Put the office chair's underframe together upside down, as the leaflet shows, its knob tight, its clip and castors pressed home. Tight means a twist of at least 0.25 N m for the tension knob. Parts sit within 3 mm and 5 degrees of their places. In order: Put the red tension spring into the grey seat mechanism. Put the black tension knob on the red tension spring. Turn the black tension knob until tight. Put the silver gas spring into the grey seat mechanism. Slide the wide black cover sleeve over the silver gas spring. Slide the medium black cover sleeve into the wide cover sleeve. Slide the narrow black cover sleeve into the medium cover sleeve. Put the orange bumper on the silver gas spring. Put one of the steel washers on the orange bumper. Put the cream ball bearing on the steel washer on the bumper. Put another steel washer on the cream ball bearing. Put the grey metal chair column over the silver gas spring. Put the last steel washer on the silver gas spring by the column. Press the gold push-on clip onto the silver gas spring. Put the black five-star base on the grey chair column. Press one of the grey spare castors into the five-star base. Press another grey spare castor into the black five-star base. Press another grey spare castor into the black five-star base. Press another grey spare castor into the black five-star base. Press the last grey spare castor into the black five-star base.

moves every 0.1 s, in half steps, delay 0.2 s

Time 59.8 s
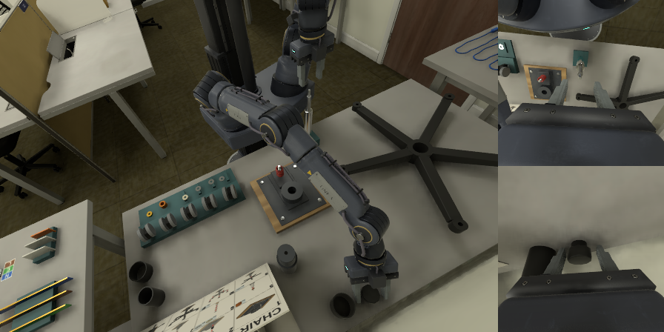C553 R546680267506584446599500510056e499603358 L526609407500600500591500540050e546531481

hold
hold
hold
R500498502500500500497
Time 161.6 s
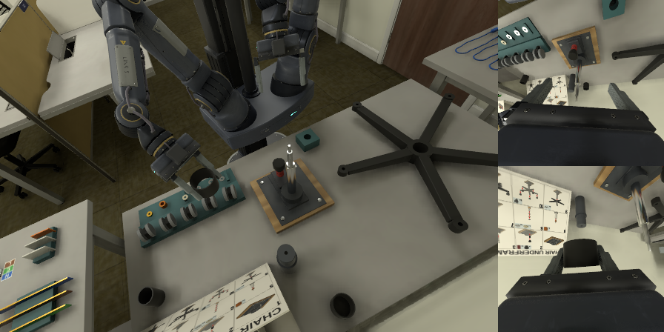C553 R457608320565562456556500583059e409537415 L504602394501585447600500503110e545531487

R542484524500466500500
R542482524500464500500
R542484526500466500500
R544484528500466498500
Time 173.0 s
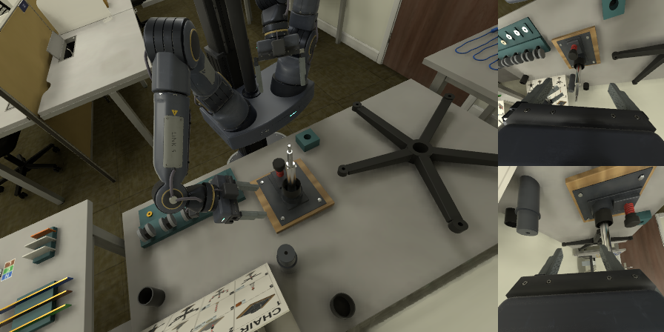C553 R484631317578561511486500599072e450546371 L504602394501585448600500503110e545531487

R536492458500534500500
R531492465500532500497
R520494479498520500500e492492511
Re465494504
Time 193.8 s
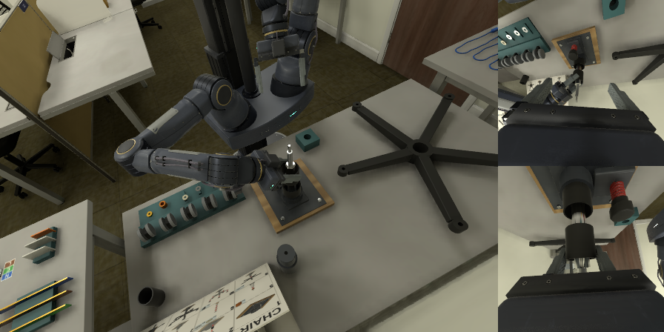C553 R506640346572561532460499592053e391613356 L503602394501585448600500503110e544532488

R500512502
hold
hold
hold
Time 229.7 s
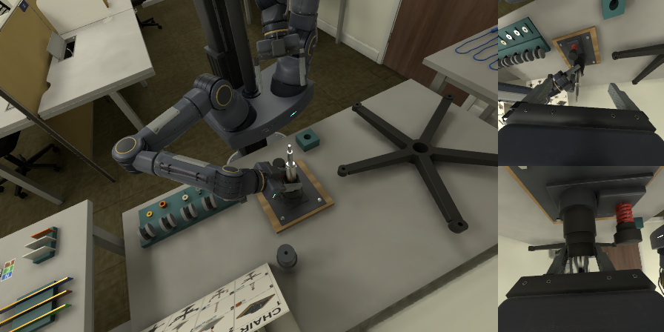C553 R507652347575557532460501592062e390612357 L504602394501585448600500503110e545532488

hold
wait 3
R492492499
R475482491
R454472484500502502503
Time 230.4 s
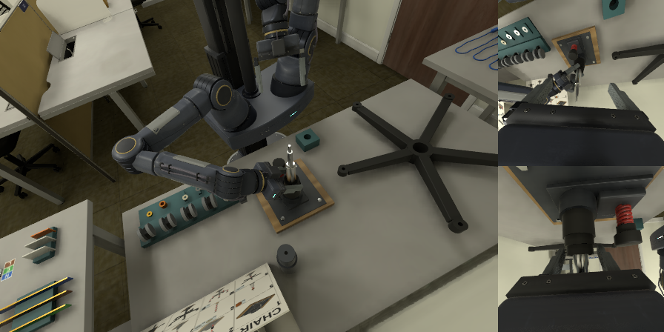C553 R506652347575557532460501592062e390611357 L504602394501585448600500503110e545532488

R435462476499508506500
R427464477500516510500
R426470480499524514500
R431478485499528516497
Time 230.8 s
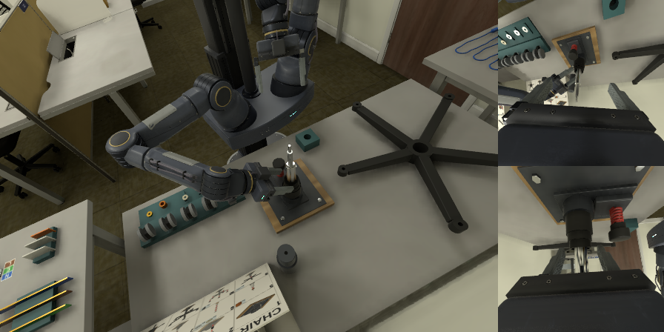C553 R495646342575560529464500593062e382604365 L504602393501585448600500503110e545532488

R435484486497530516500e468442561
R435484486497530518500
R431484485499530518497
R433482486499530518500
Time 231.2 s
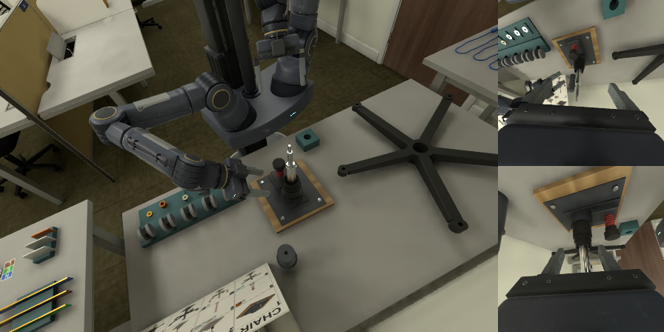C553 R480641339572569512485498599059e375591379 L503602394501585448600500503110e545531487

R431482485499530518500
R429484487499530518500
R428488491501530516500e499456561
R425494499503530517497
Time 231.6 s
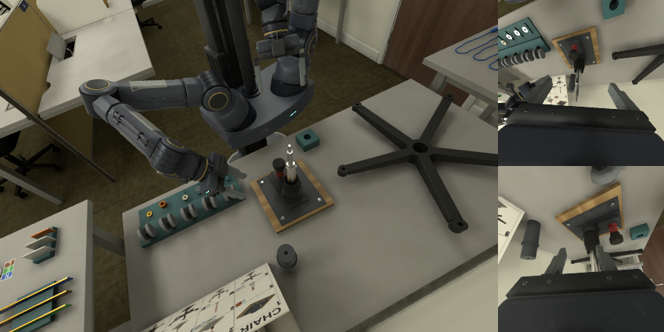C553 R465638335563578496508498600057e374577393 L503602394501585448600500503110e545531487

R420504506507528518508
R419510512509528518500
R420514514511528516500
R418516516511530516497
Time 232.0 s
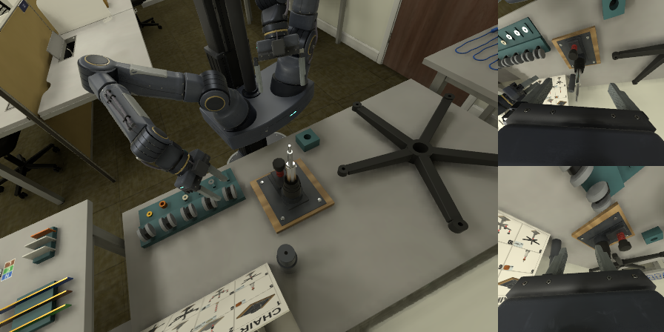C553 R448638335550585487530497595054e374569406 L503602394501585448600500503110e545531487

R420516514511528516500e489508537
R420514514511528516500e458564529
R416514513511530516497e445594524
R412514514513530517500e451596522
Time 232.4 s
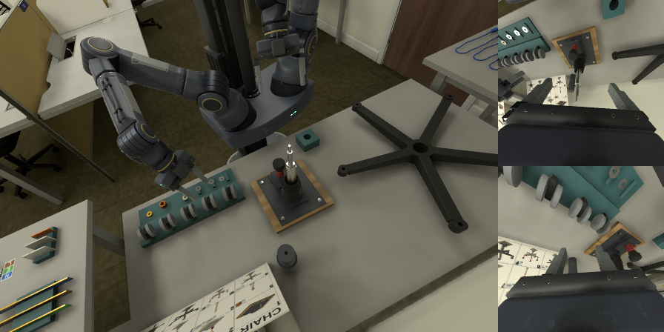C553 R431641338537592485550494586052e372571415 L504602394501585448600500503110e545531488

R418512514511528516500e467580514
R420512514511530518500e475570512
R420510516513530519500e482562509
R420512516513528517497e486556508
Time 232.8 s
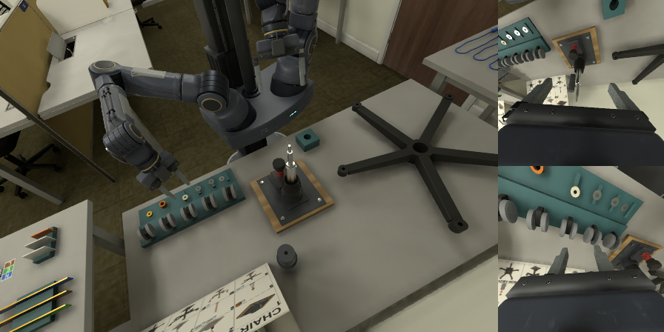C553 R412644341523596486569494572050e364589420 L503602394501585448600500503110e545531488

R418512517513528517496e488552508
R424524517511528516500e491546506
R430548516512526514500e493546507
R443570514510522512500e495544507
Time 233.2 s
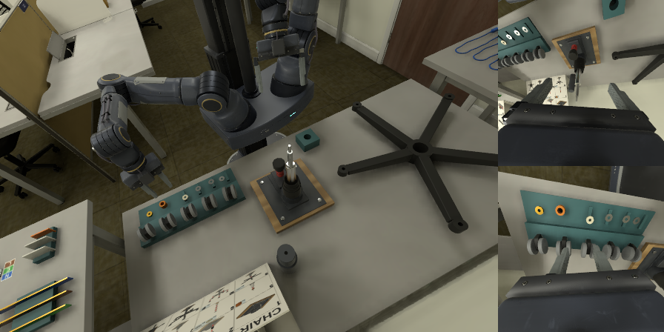C553 R394647345509599492583497555046e361600422 L503602394501585447600500503110e545531488

R461582511509514508500
R474578509505510505500e497538506
R482556507504506503503
R491534506502504502500
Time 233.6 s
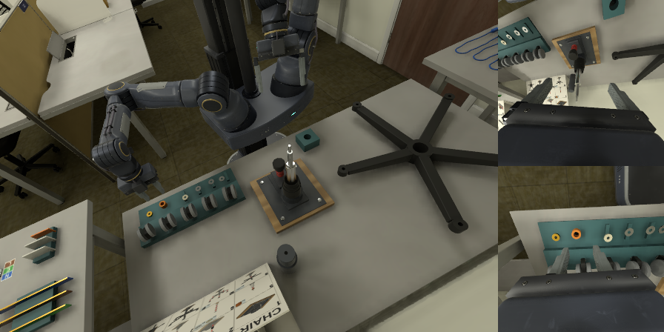C553 R383663348501600499590499543046e360609424 L503602394501585447600500503110e545532488

R497514504
R500502502500500500497
R500498500500500500500
hold
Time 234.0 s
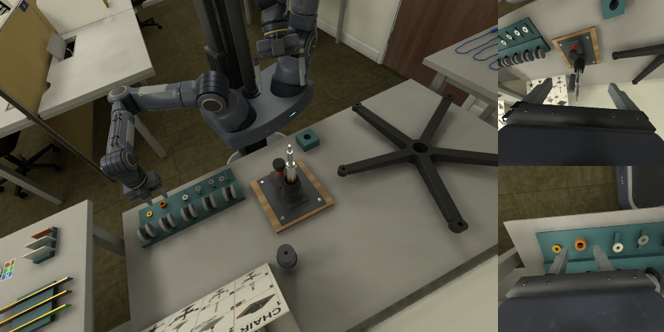C553 R381669349500600500591500540049e360611424 L503602394501585447600500503110e545532488

R502498500500500500496
R502498500500500500508
hold
hold
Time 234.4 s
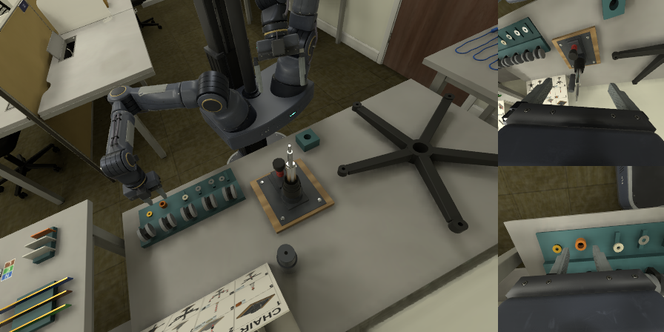C553 R381669348500600500592500540045e360611424 L503602394501585447600500503110e545532488

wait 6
R502498500500500500503
hold
hold
R500506500500500500497
R500514498500500500497
R502522498
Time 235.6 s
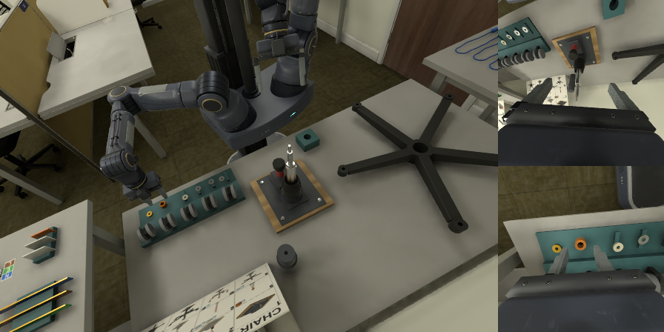C553 R381669348500600500592500540049e360611424 L503602394501585447600500503110e545532488

R502528500e500522500
R502530500500500502497 Le498496498
R500530498e500520498
R500522498 Le498486498
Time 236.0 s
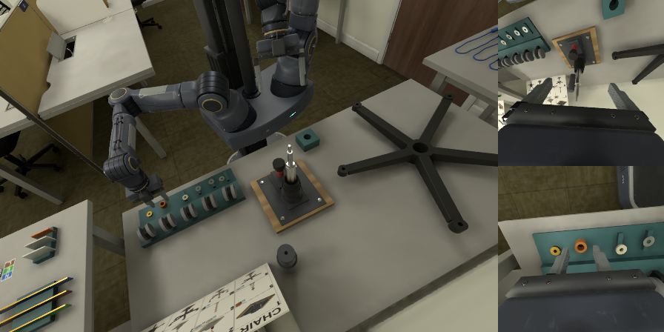C553 R381675348500600500592500540046e360615423 L503602394501585447600500503110e545533488

R502518498
hold
R502498500500500500497
hold
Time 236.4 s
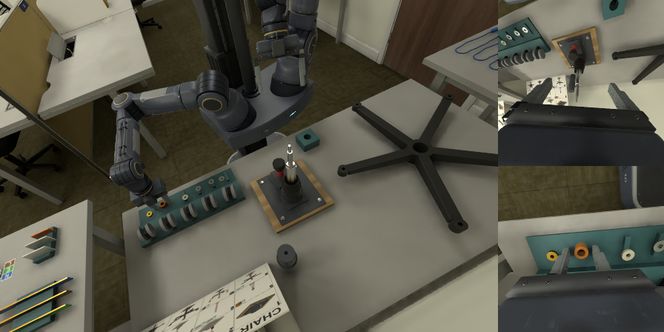C553 R381679347499600500592500540043e360617422 L503602394501585447600500503110e545531488

R502498502500500500497
hold
R500498500
hold
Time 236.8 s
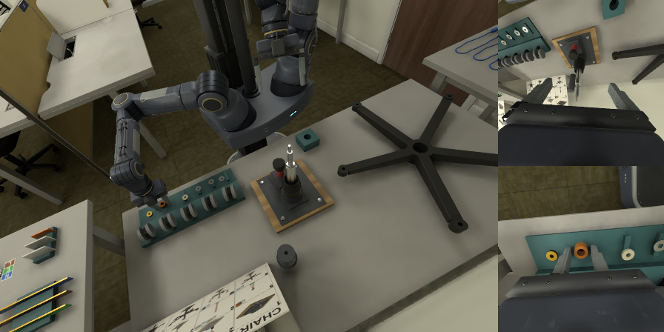C553 R381679347500600500592500540037e360617423 L503602394501585447600500503110e545531488

hold
hold
R502498502498500500497
R502498502498500500508
R502498502500500500500
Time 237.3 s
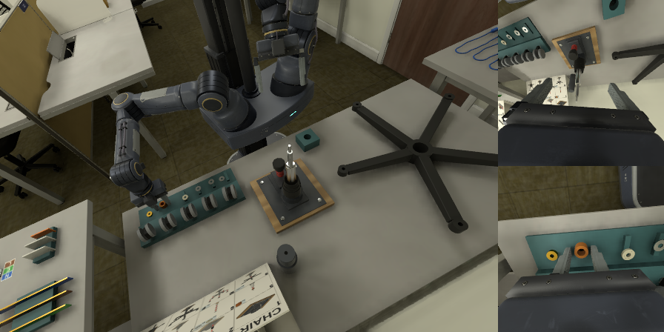C553 R381679347500600500592500540037e360617423 L503602394501585447600500503110e545531488

hold
R500500500500500500497
hold
R502498500
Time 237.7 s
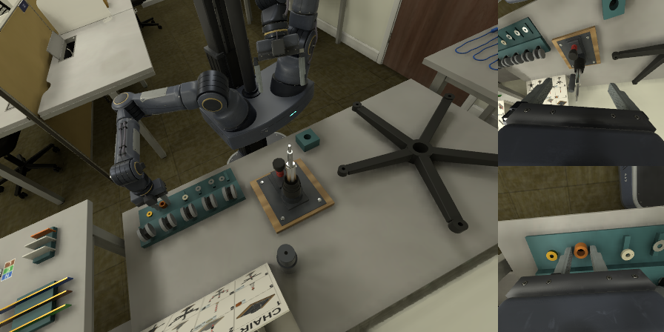C553 R381679347500600500592500540035e360617423 L503602394501585447600500503110e545531488

R502498500500500500508
hold
R502498502500500500497
hold
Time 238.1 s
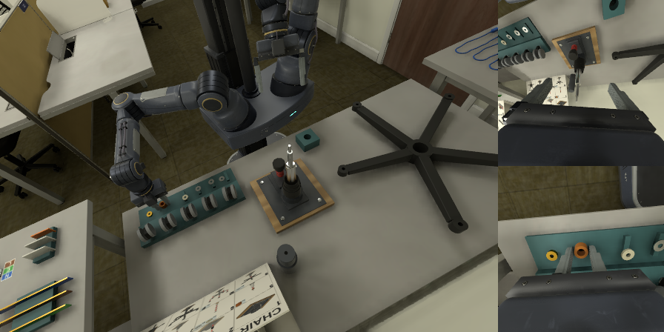C553 R381679347500600500592500540031e360617423 L503602394501585447600500503110e545531488

hold
R500498500
R500498500500500500497
hold
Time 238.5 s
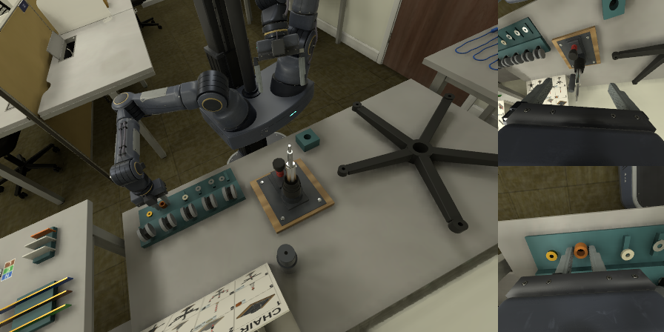C553 R381679347500600500592500540028e360617423 L503602394501585447600500503110e545531488

R502498500500500500497
hold
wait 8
R502478502
R502454502
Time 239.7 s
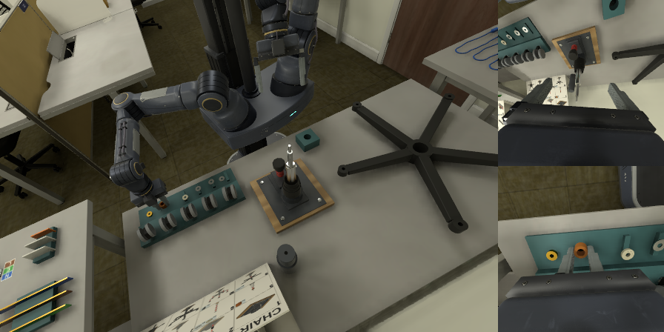C553 R381679347500600500592500540025e360617423 L503602394501585447600500503110e545531488

R500430500
R500416500e500458498
R508408501500502500500 Le500500500
R520406502
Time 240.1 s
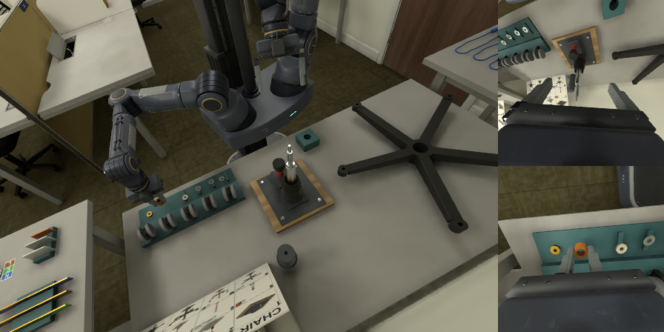C553 R381668347500600500592500540025e360609423 L503602394501585447600500503110e544530487

R541416499500504500500
R558420496500508500500
R572436497502508500500
R582444497500508500500
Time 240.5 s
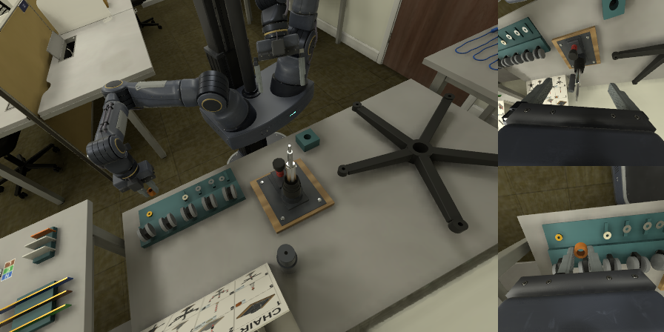C553 R387649347500600499593500538025e361599420 L503601394501585447600500503110e545531488

R585450493500510500500e513462453
R585450493500510500500
R585452493500510500500
R583452493500510498500
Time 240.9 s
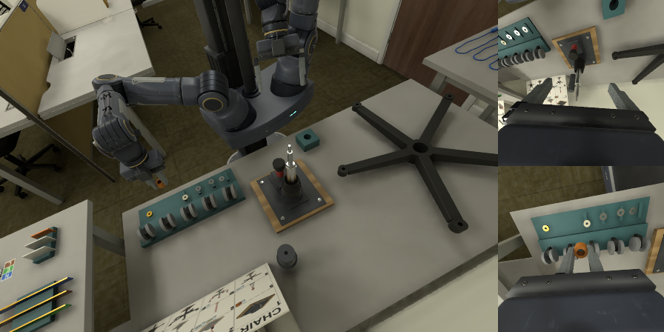C553 R404637345499600500595501531025e364589410 L503602394501585447600500503110e545531488

R582452495500510498500
R578452496500510498500
R580448496500510500500e537456454
R580446496500510500500
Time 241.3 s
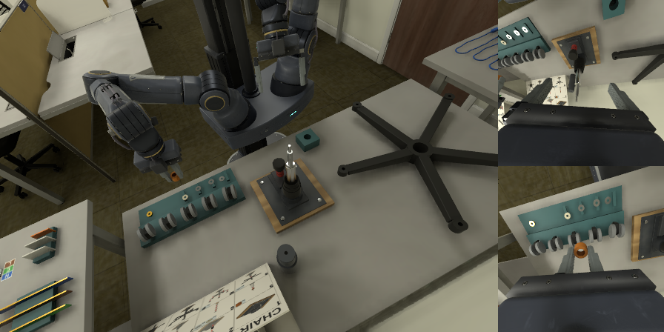C553 R419628344499600500597501525025e369581402 L503602394501585448600500503110e545531488

R580450496500510500500
R582450497500510498500
R580450496500508498500
R580448496498508500500
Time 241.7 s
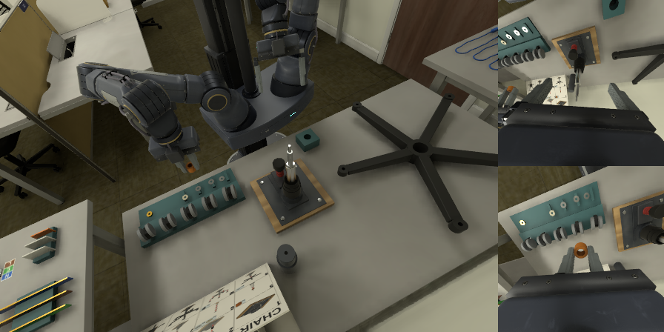C553 R439616342499600500599501516025e381567391 L503602394501585447600500503110e545532488

R582450497498510500500
R582456499500510500500
R579466500500510498500e561460479
R579474504498510498500
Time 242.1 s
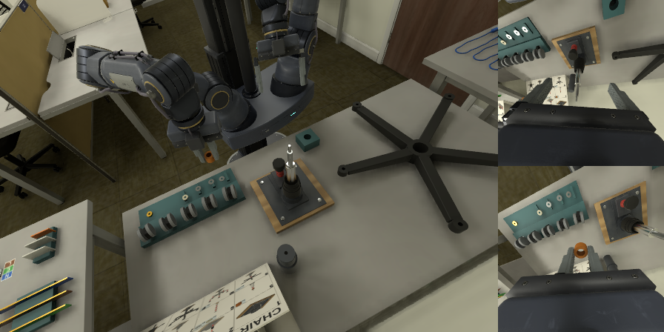C553 R456606341499600500600501509025e395555385 L504602394501585448600500503110e545532488

R574484505498510500500
R576490506500510500500e553488467
R576496508500508498500
R575500510500508498500
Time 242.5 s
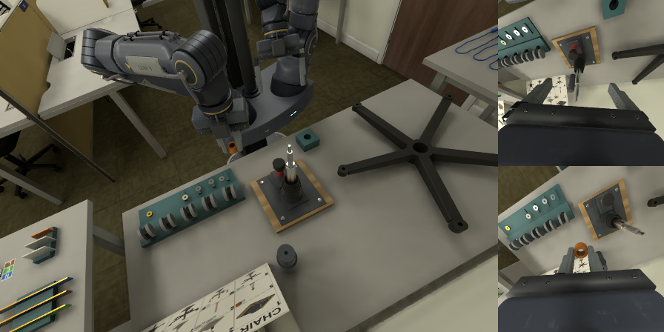C553 R473601341499600500600501501025e408550380 L504602394501585447600500503110e545531488

R577498512498510500500e551512452
R577498510498508500500
R580498508500508500500
R574500507500508498500
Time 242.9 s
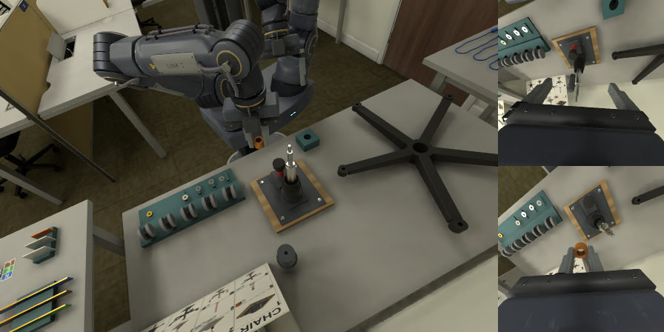C553 R489601343499600500600501495025e419552369 L504602394501585448600500503110e545531488

R553510508498506498500
R527522507498504500500
R509522506
R503516505e498510491
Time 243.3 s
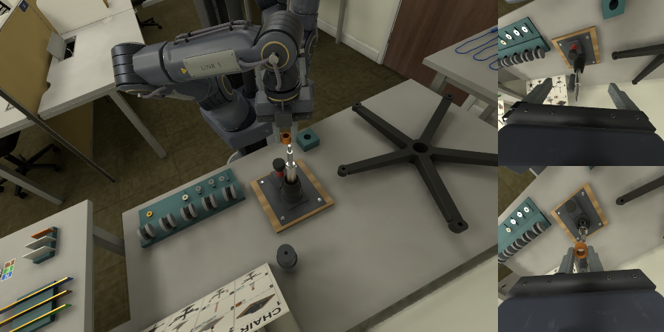C553 R502602344499600500599501490025e428554364 L504602394501585448600500503110e545531488

R499506504
hold
R500498502
hold
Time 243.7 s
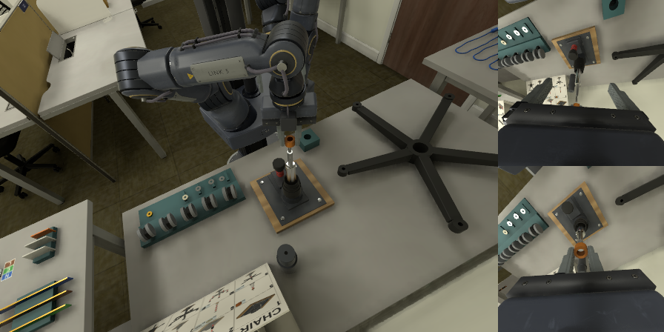C553 R504606344499600500599501489025e428555362 L504602394501585448600500503110e545531488

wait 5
R498502502
R497508504
R499512504
R500512502
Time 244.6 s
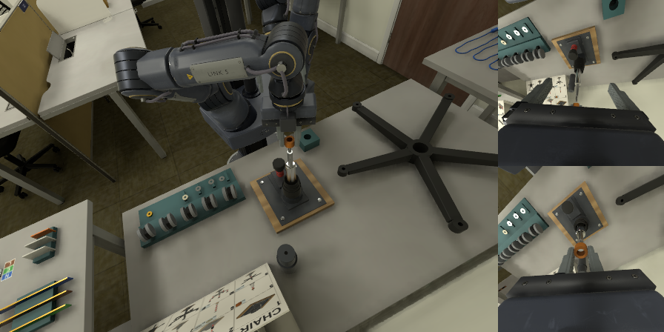C553 R503607344499600500599501489025e428555362 L504602394501585448600500503110e545531488

R500514502
R498516502
R500514502
R500514502
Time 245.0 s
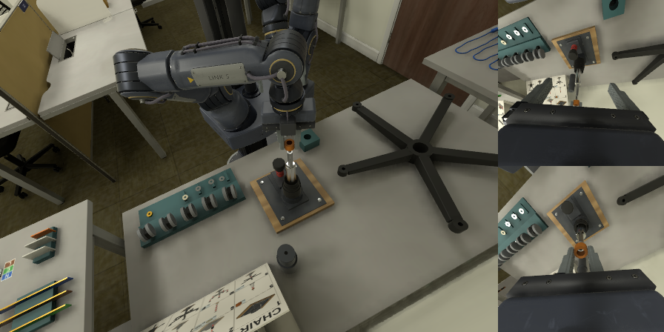C553 R503610344499600500599501489025e428556362 L504602394501585448600500503110e545531488

R499512504
R499508504
hold
hold
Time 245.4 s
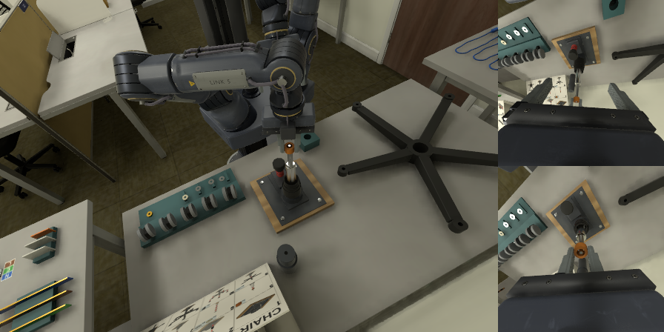C553 R503613345499600500599501489025e427556362 L504602394501585448600500503110e545531488

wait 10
R500500502
R498502502
R498506502
R499506504
R499506504
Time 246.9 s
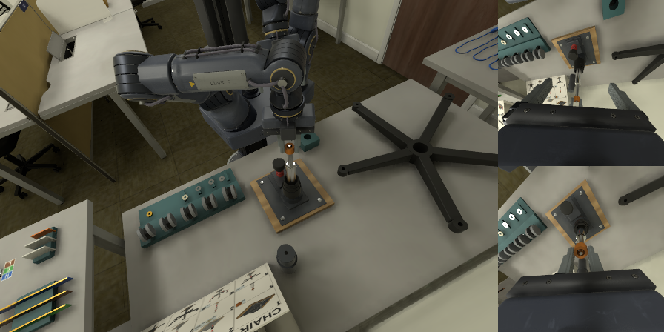C553 R503613344499600500599501489025e427556362 L504602394501585448600500503110e545531488

R500508502
R498516502
R498526502
R498528500e496514487
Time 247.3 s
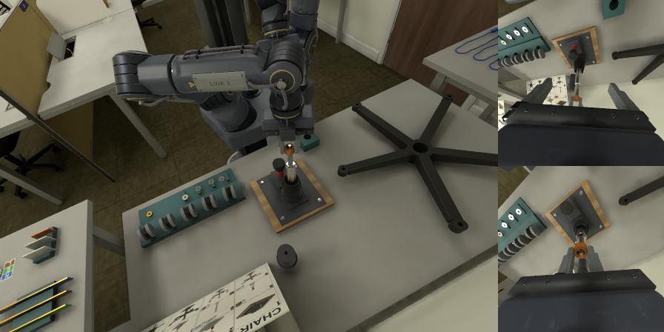C553 R503614345500600500599500489025e427557361 L504602394501585447600500503110e545531488

R500528500
R500528502
R499528504
R499526504500500500497
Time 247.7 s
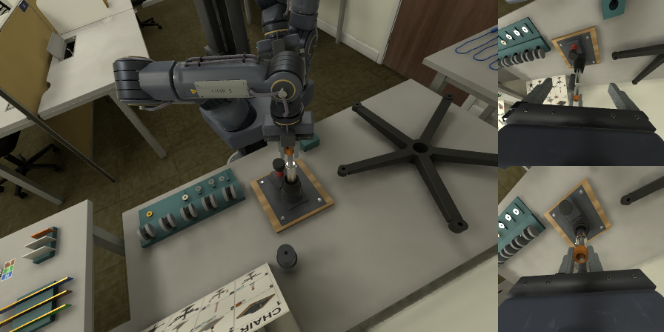C553 R503620344499600500599501489024e427559359 L504602394501585448600500503110e545531488

R500522502500500500508
R500518502
R500520502
R500520502
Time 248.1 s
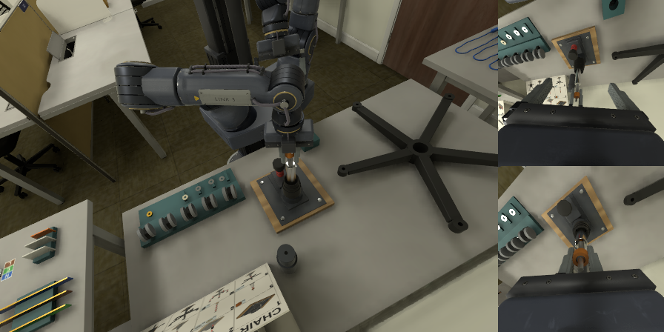C553 R503625344499600500599501489024e427560358 L504602394501585448600500503110e545531488

R502512502
R500502502
hold
hold
